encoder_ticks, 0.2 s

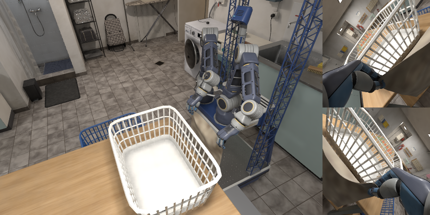R joints -54 2 5 117 -50 46 86, 503 184 1074, 9 0 -100, 99 7 9, 0, tips 12 31 106, 14 41 105, 2 39 106, -11 38 102. L joints 95 7 36 113 45 50 -90, 502 439 1071, 9 0 -100, -99 7 -9, 0, tips 12 -30 105, 17 -40 105, 4 -41 106, -11 -38 102. Torso joints 475. Camera 980 925 1825, -28 -73 -63, -91 41 -6
1437,2072,2105,3376,1479,2570,3025,0,12,31,106,14,41,105,2,39,106,-11,38,102,3124,2126,2461,3335,2564,2611,1023,0,12,-30,105,17,-40,105,4,-41,106,-11,-38,102,475

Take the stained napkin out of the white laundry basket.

1425,2067,2093,3365,1491,2579,3007,0,15,52,98,16,30,101,4,34,103,-11,38,102,3124,2120,2460,3324,2558,2623,1035,0,14,-48,99,16,-32,101,4,-34,103,-10,-38,102,459
